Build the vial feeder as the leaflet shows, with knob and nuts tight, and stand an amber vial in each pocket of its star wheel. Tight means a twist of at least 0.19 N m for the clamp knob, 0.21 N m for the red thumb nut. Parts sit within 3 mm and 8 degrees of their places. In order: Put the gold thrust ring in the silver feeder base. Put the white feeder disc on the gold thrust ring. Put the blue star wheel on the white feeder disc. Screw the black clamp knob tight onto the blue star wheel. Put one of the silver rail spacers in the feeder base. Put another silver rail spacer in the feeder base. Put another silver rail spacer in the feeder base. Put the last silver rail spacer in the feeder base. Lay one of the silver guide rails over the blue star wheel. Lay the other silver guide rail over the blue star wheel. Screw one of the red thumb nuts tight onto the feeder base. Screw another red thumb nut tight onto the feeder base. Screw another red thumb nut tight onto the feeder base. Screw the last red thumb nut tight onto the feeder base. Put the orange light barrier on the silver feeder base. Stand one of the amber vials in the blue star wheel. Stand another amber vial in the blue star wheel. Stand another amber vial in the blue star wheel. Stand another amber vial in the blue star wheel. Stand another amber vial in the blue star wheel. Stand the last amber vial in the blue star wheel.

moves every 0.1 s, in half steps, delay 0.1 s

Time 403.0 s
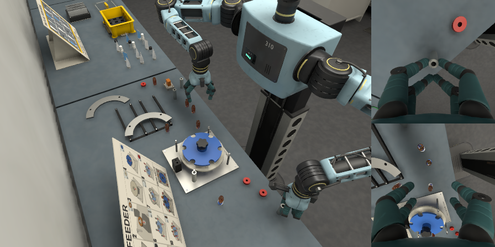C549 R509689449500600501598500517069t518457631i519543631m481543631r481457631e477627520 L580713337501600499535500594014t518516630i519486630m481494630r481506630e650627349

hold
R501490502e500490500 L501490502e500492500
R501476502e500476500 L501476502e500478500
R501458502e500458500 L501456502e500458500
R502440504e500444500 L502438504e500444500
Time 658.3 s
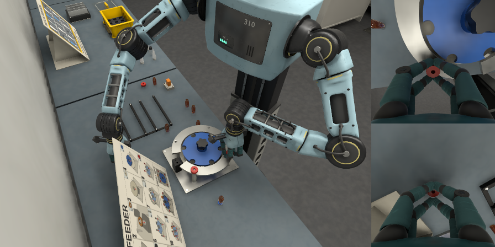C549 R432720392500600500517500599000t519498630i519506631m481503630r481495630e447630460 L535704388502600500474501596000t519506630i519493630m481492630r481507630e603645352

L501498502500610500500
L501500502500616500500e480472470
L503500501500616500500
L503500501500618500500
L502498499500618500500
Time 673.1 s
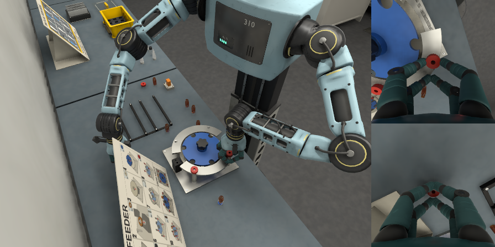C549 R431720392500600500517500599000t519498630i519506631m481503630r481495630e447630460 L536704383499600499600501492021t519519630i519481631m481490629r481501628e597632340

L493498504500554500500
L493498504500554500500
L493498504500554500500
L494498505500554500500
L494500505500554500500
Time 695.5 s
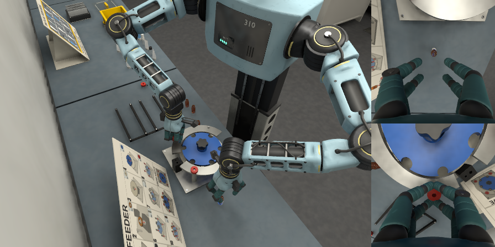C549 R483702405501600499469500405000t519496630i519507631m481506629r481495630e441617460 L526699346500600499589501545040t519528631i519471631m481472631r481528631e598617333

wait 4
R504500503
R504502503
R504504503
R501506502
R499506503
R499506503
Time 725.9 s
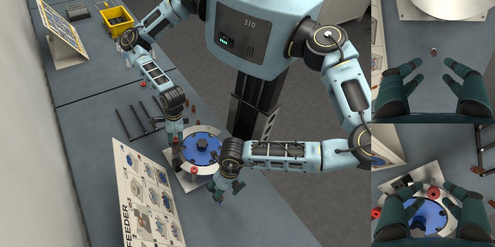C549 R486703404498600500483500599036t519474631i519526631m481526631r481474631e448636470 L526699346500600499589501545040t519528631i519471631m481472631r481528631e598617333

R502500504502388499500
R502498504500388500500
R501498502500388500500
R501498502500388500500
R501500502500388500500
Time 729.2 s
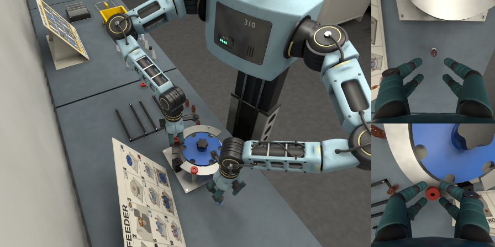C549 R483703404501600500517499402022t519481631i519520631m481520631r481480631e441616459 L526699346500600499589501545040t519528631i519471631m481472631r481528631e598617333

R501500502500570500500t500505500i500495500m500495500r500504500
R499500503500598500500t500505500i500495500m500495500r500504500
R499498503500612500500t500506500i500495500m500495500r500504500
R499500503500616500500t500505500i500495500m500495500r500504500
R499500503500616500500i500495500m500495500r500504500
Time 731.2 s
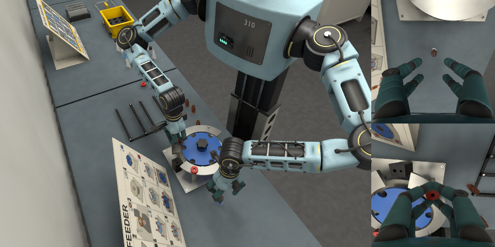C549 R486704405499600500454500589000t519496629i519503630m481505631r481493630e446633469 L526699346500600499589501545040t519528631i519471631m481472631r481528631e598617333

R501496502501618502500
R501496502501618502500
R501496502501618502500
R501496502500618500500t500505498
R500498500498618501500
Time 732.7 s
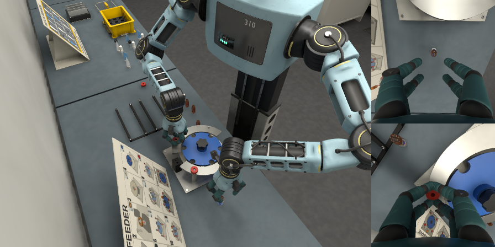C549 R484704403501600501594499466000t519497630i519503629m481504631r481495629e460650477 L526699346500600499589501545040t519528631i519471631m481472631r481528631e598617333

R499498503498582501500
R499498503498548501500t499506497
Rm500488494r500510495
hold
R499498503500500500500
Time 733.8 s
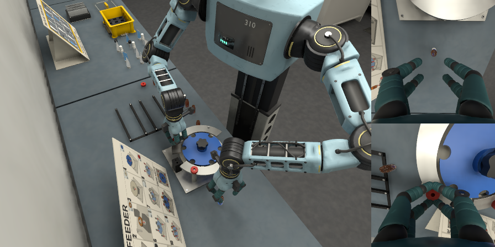C549 R483704403501600501564500423001t519490630i519507629m481508630r481491630e465654478 L526699346500600499589501545040t519528631i519471631m481472631r481528631e598617333

Ri500524500m500521499r500482500
Ri500510499m500509499r500492499
Rt500499500i500502500m500502500r500498500
Ri500498500
R502494504
R502490504500498500500
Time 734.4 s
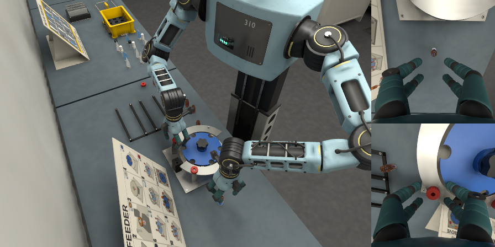C549 R483704403501600500565500424044t518471631i519531631m481530631r481470631e465654478 L526699346500600499589501545040t519528631i519471631m481472631r481528631e598617333

R501490502500486500500i500499500
R499492503500470500500
R499496503500442500500
R499496503500414500500
R501498502500396500500
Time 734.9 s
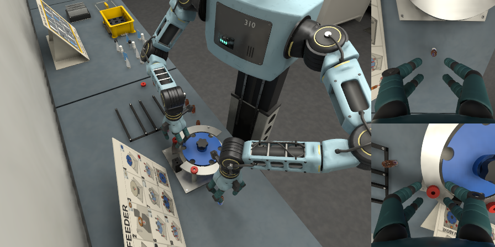C549 R483702403501600501574500433042t518471631i519529631m481529631r481471631e463653477 L526699346500600499589501545040t519528631i519471631m481472631r481528631e598617333

R501498502500386500500
R501500502500384500500
R499500503500382500500
R501500502500382500500
R499500503500382500500
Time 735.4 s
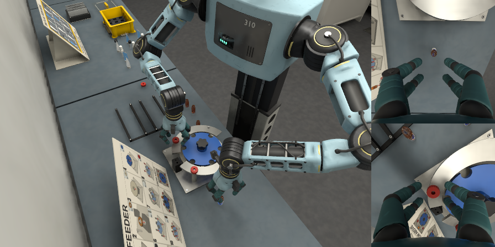C549 R484702403500600501600500501042t518471631i519529631m481529631r481471631e457647475 L526699346500600499589501545040t519528631i519471631m481472631r481528631e598617333

R502498504500382500500
R500498504500382500500
R502498504500382500500
R500500504502382499500
R499500503502382499500
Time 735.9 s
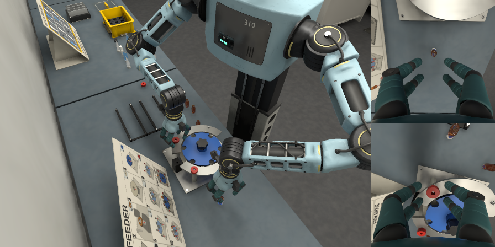C549 R485702403499600501569500573042t518471631i519529631m481529631r481471631e451641473 L526699346500600499589501545040t519528631i519471631m481472631r481528631e598617333

R499500503500382500500
R501498502500382500500
R501498502500382500500
R501498502500382500500
R501498502500382500500
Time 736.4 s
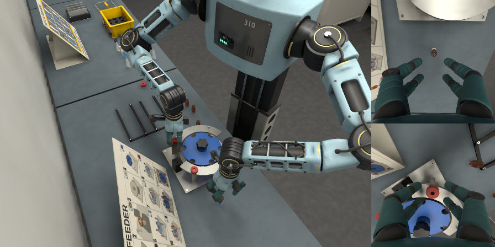C549 R486702404499600501503499600042t518471631i519529631m481529631r481471631e448636471 L526699346500600499589501545040t519528631i519471631m481472631r481528631e598617333

R501498502499382498500
R501498502499382498500
R501498502500382500500
R500500504500382500500
R502500504500382500500
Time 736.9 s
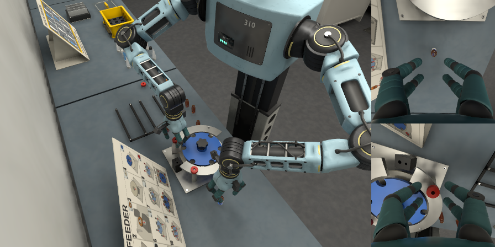C549 R485702405499600499425500566042t518471631i519529631m481529631r481471631e445631468 L526699346500600499589501545040t519528631i519471631m481472631r481528631e598617333

R501500502500382500500
R501498502500382500500
R501498502500382500500
R501498502500382500500
R502498499500382500500
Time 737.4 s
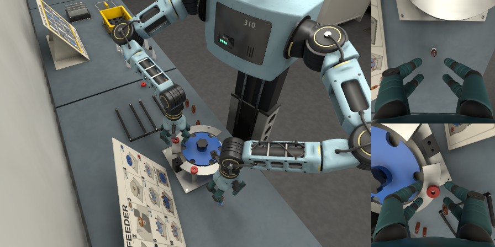C549 R485702406499600499400499499042t518471631i519529631m481529631r481471631e443626466 L526699346500600499589501545040t519528631i519471631m481472631r481528631e598617333

R501500502500382500500
R501500502502382499500
R499500503500382500500
R500498500500384500500
R499498503500382500500
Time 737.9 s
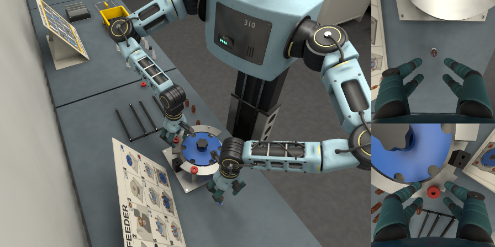C549 R484702405500600499431499427042t518471631i519529631m481529631r481471631e442621463 L526699346500600499589501545040t519528631i519471631m481472631r481528631e598617333

R499498503500386500500
R496500502502404499500
R491500500500426500500
R482500496500450500500
R478502496500468500500
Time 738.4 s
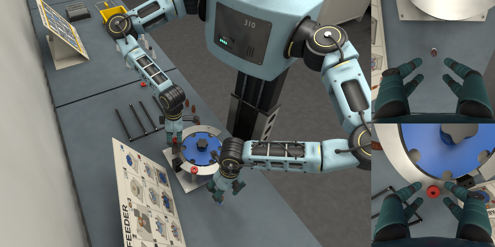C549 R483702404501600499503499400042t518471631i519529631m481529631r481471631e441617460 L526699346500600499589501545040t519528631i519471631m481472631r481528631e598617333

R479504497500482500500
R483502497
R489502501
hold
hold
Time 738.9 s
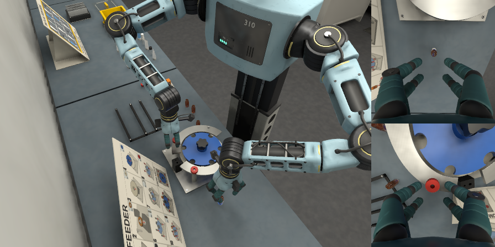C549 R479703403501600500518499402042t518471631i519529631m481529631r481471631e440615461 L526699346500600499589501545040t519528631i519471631m481472631r481528631e598617333

R499500503
hold
hold
R501500502
hold
R501502502
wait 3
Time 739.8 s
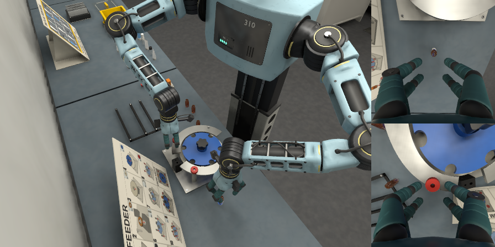C549 R478703403501600500518499402042t518471631i519529631m481529631r481471631e440616461 L526699346500600499589501545040t519528631i519471631m481472631r481528631e598617333

Rt500506500i500495500m500495500r500506500
R501500502
R499502503t500506500i500495500m500494500r500506500
R499504503t500506500i500495500m500494500r500506500
Rt500506500i500495500m500494500r500506500
Rt500506500i500495500m500494500r500506500
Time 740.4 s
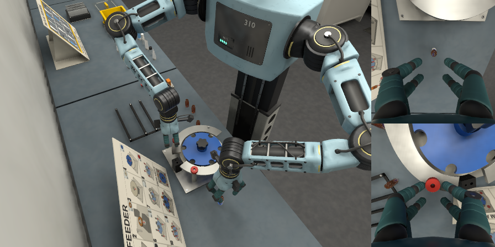C549 R478704403501600500518499402028t518479631i519523631m481522631r481478631e440616461 L526699346500600499589501545040t519528631i519471631m481472631r481528631e598617333

Rt500500499i500495500m500494500r500506500
Ri500499500m500494500r500506500
Ri500500499m500494500r500506500
Rm500494500r500506500
Rm500494500r500506500
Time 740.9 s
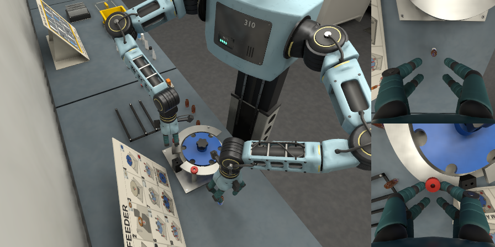C549 R478704403501600500518499402026t518479631i519521631m481514631r481486631e440616461 L526699346500600499589501545040t519528631i519471631m481472631r481528631e598617333

Rt501500500m500494499r500506499
Ri500501501m500494500r500506500
Rm500495500r500505500
R501498502500502500500t500502499i500496499m500496498r500504498
R502498504500516500500t500508498i500487496m500489494r500511494
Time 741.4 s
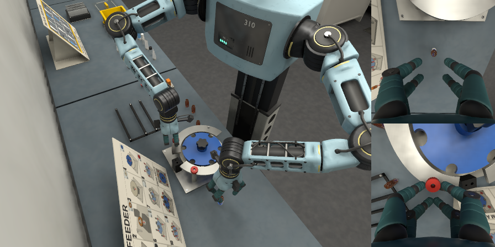C549 R478704403501600500518499402027t519479631i519522631m481507632r481493632e440616461 L526699346500600499589501545040t519528631i519471631m481472631r481528631e598617333

R502498508500532500500t500514495i500479492m500481489r500519488
R501498511500544500500t500512496i500483493m500483490r500517490
R502498513500552500500t500513495i500482493m500483490r500517490
R505498513500554500500t500513496m500482490r500517490
R505498513500554500500r500518490
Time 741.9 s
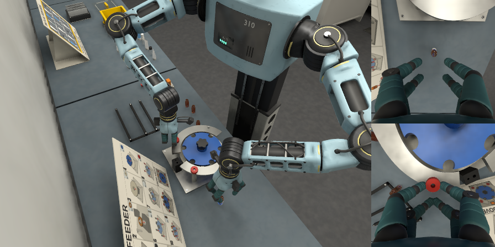C549 R478704405501600499495500400022t519481630i519519630m481506630r481495630e440617462 L526699346500600499589501545040t519528631i519471631m481472631r481528631e598617333

R506498512500554500500t500513495i500480492m500481489r500519489
R506496512500554500500t500513495i500479491r500520489
R506496512500554500500
R505496511500554500500
R505498511500554500500
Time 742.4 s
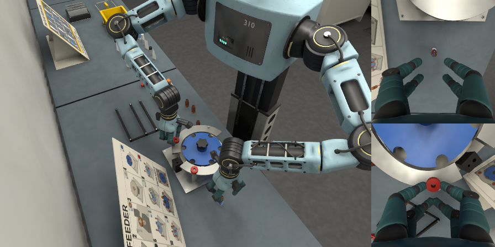C549 R479704407501600499459500409022t519481630i519519630m481506630r481495630e440619465 L526699346500600499589501545040t519528631i519471631m481472631r481528631e598617333

R507498510500554500500
R507498510500554500500
R507498510500554500500
R509498509499554498500
R509498509499554498500
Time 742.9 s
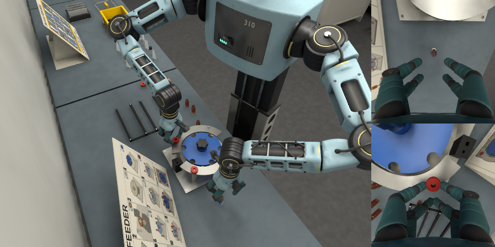C549 R480704409500600499429500430021t519482630i519519630m481506630r481495630e441621467 L526699346500600499589501545040t519528631i519471631m481472631r481528631e598617333

R509496509500554500500
R510496506500554500500
R510496506500554500500
R511498504498554501500
R511498504498552501500
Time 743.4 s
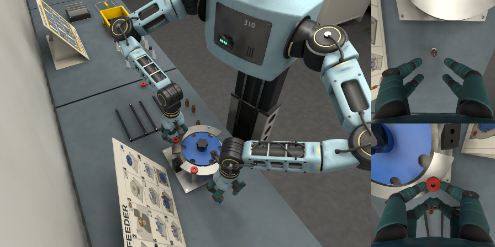C549 R482704410500600499408500461021t519482630i519519630m481506630r481495630e441624469 L526699346500600499589501545040t519528631i519471631m481472631r481528631e598617333

R510500502498552501500
R510500502500554500500
R507500501500554500500
R507498501500554500500e504508500
R508498498500554500500e504508500
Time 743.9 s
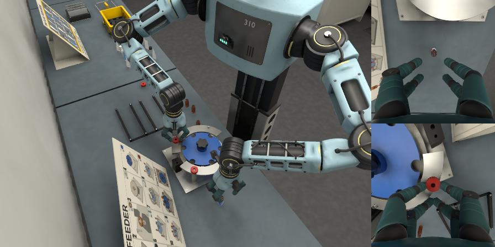C549 R484704411499600499400499496021t519481630i519519630m481506630r481495630e442627470 L526699346500600498589501545040t519528631i519471631m481472631r481528631e598617333

R508498498500554500500e504508500
R508498498498554501500
R508498498498554501500
R507498496498554501500
R507498496500554500500
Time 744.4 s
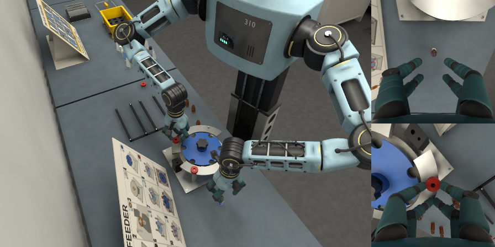C549 R487704410499600499404499529021t518481630i519519630m481506630r481495630e444629470 L526699346500600498589501545040t519528631i519471631m481472631r481528631e598617333

R505498497500554500500
R505498497500554500500
R505498497498554501500
R506498495498554501500
R504498496498554501500i499480492
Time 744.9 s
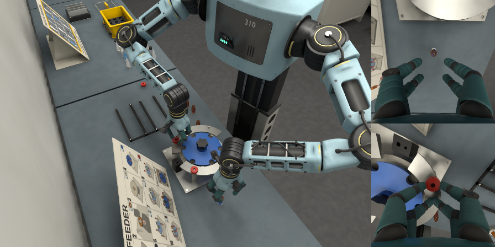C549 R489704409499600500423499564021t518481630i519519630m481506630r481495630e445632470 L526699346500600499589501545040t519528631i519471631m481472631r481528631e598617333

R504498494500554500500i499480492
R503498492500554500500i499480492
R503498492500554500500i499480492
R501498493499556503500i499480492
R501498493499556503500i499480492
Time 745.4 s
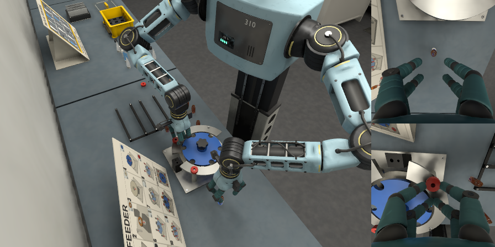C549 R490704407499600500448499585021t518481630i519519630m481506630r481495630e447635470 L526699346500600499589501545040t519528631i519471631m481472631r481528631e598617333

R498500492499554503500i498480492
R498500492500554500500i498480492
R497500495500554500500i498479492
R497498495500554500500i498479492
R497498495498554501500i498479492
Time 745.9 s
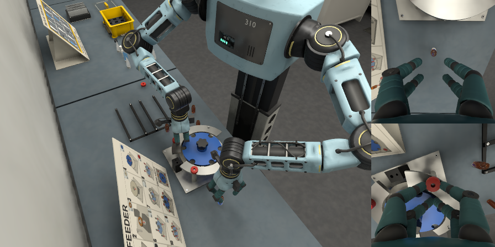C549 R491704405499600501486499599021t518481630i519519630m481506630r481495630e449638469 L526699346500600499589501545040t519528631i519471631m481472631r481528631e597617333

R495498494499554503500i498480492
R495498494499554503500i498479491
R496498496501554502500i498479491
R494498496500554500500i498479491
R494498496500554500500i498479491
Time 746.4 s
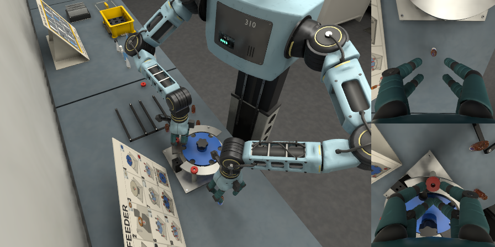C549 R491704403499600501523499597021t518481630i519519631m481506630r481495630e451640469 L526699346500600499589501546040t519528631i519471631m481472631r481528631e598617333

R492498497500554500500i498480491
R492498497499554503500i498480491
R492498497501554502500i498480491
R492498497501554502500i498480491
R492498497500554500500i498480491
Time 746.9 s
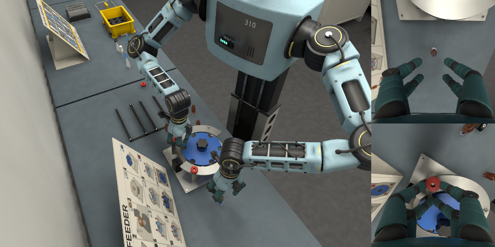C549 R490704400500600501556499583021t518481630i519519631m481506630r481495630e454643470 L526699346500600499589501546040t519528631i519471631m481472631r481528631e598617333

R490498498500554500500i498480491
R491498500500554500500i498480491
R489498501501554502500i497479491
R489498501501554502500i497479491
R490498503501554502500i497479491
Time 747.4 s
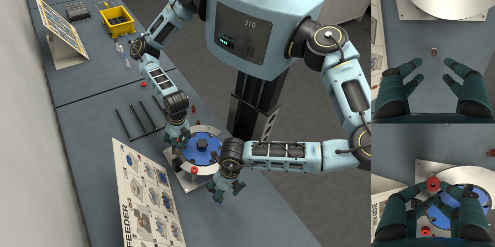C549 R488704399501600501582499557021t518481630i519519631m481506630r481495630e456645470 L526699346500600499589501545040t519528631i519471631m481472631r481528631e598617333

R490500503501554502500i497479491
R490500503501554502500i497479491
R488498504501554502500i497479491
R489498505500554500500i497479491
R489498505500552500500i497479491
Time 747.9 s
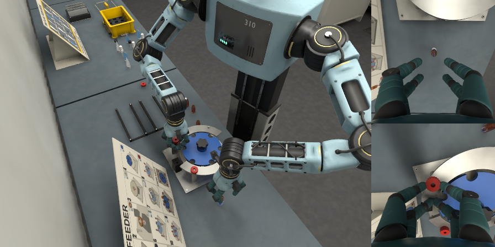C549 R486704398500600501597499523021t518481630i519519631m481506630r481495630e458648471 L526699346500600499589501545040t519528631i519471631m481472631r481528631e598617333

R494498505500538500500i497479491
Ri497479491
Ri497479491
Ri497479491
Ri497479491
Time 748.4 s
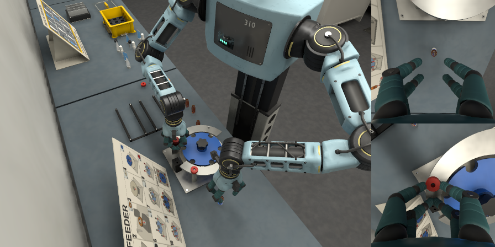C549 R484704398501600501600499503021t518481630i519519630m481506630r481495630e459649472 L526699346500600499589501545040t519528631i519471631m481472631r481528631e598617333

Ri497479491
R499498507t501516494i497475488m500477486r500523485
Rt501522490i497467482m500469478r500531478
Rt500523490i497466481m500468477r500532477
Ri497466480r500532476
Rt500522490i497465480
Ri497465480
Ri497465480
Ri497465480
Ri497465480
Ri497465480
Ri497465480
R500496509501502502500i497465480
R497496508501512502500i497465480
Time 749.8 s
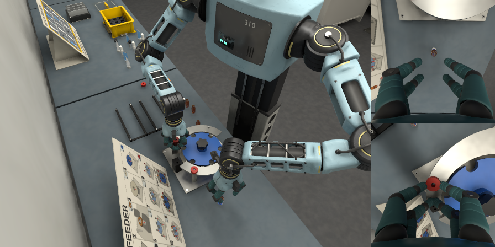C549 R484704398501600501600499502020t518482630i519519630m481505630r481496630e459649472 L526699346500600499589501545040t519528631i519471631m481472631r481528631e598617333

R497496508500522500500i497465480
R497498508502522499500i497465480
Ri497465480
Ri496465480
Ri496465480
